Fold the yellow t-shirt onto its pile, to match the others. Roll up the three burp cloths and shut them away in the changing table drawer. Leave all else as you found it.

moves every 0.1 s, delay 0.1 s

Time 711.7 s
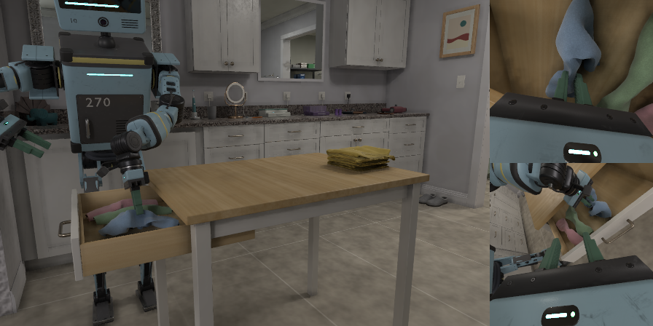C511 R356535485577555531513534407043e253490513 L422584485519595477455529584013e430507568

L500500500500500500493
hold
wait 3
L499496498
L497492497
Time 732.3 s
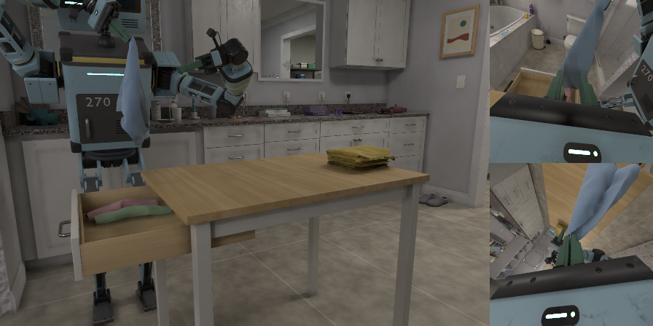C511 R411453521567574502435557550002e298420515 L448475530416532456453499588030e484500618

hold
hold
hold
hold
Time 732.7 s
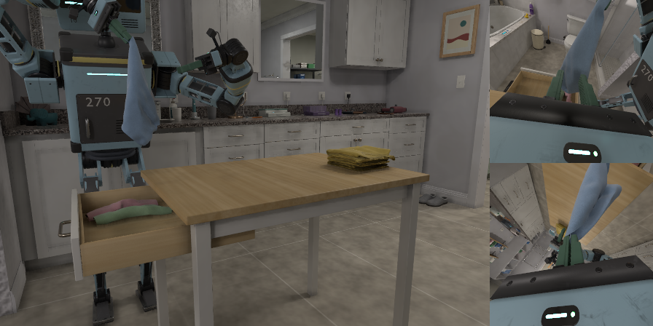C511 R411453521567574503435557550002e298420515 L448475530416532456453499588030e484500618

hold
hold
hold
hold
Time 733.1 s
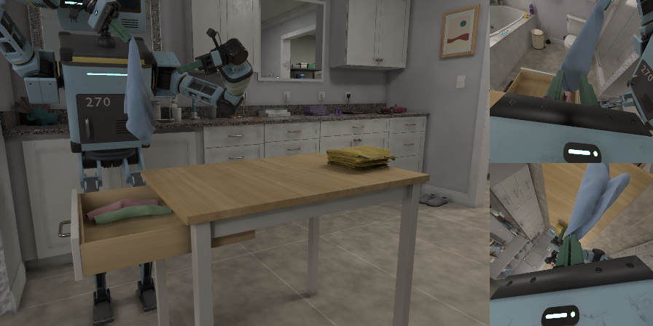C511 R411453521567574503435557550002e298420515 L448475530416532456453499588030e484500618

hold
hold
hold
hold
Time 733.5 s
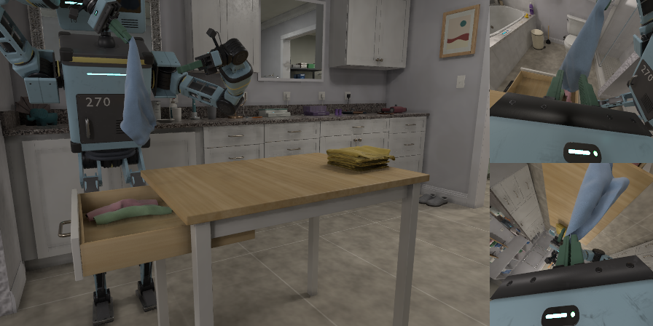C511 R411453521567574503435557550002e298420515 L448475530416532456453499588030e484500618

hold
hold
hold
hold
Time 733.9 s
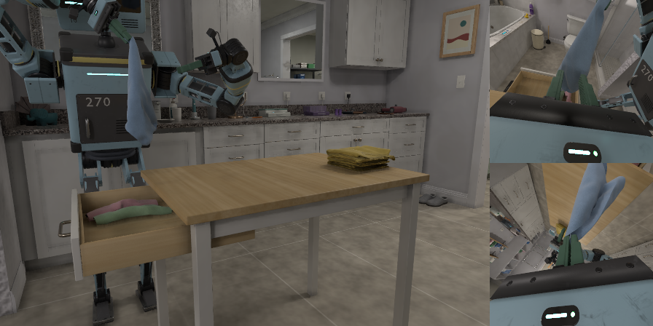C511 R411453521567574503435557550002e298420515 L448475530416532456453499588030e484500618

hold
hold
hold
hold
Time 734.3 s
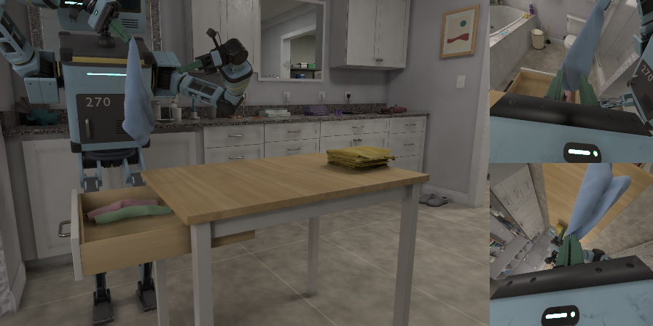C511 R411453521567574503435557550002e298420515 L448475530416532456453499588030e484500618

hold
hold
hold
hold
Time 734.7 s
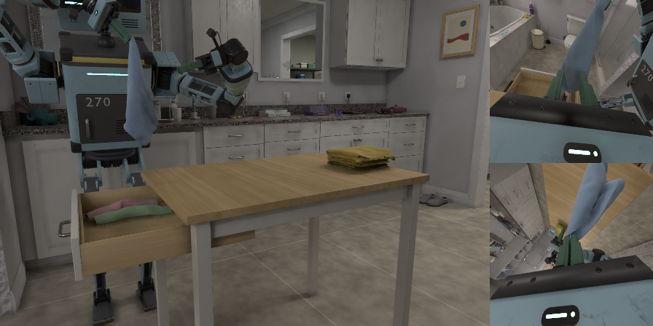C511 R411453521567574503435557550002e298420515 L448475530416532456453499588030e484500618

hold
hold
hold
hold
